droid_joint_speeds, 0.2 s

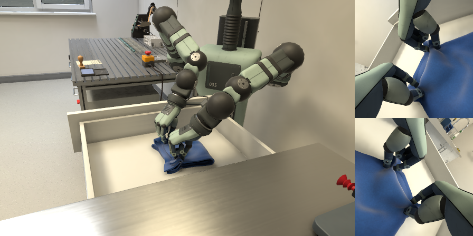R joints 135 2 48 99 59 -4 20, 542 -72 798, 0 0 -100, 94 -35 0, 0, tips 12 32 104, 13 49 105, 6 37 54, -8 35 48. L joints 119 7 41 64 9 -42 -67, 607 -2 797, -1 0 -100, -33 94 0, 0, tips 13 -32 104, 13 -49 106, 6 -37 55, -8 -34 50. Torso joints 508. Camera 1155 200 1221, -83 -32 -45, -38 92 4

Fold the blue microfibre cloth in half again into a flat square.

[0.21, 0.02, 0.09, -0.03, 0.08, -0.23, -0.07, 1.00, 0.000, 0.000, 0.000, 0.000, 0.000, 0.000, 0.000, 0.005, -0.004, 0.000, 0.000, 0.000, 0.20, 0.04, 0.02, 0.04, 0.04, -0.14, 0.07, 1.00, 0.000, 0.000, 0.000, 0.000, 0.000, 0.000, 0.000, -0.005, -0.006, 0.000, -0.005, -0.005, 0.000]
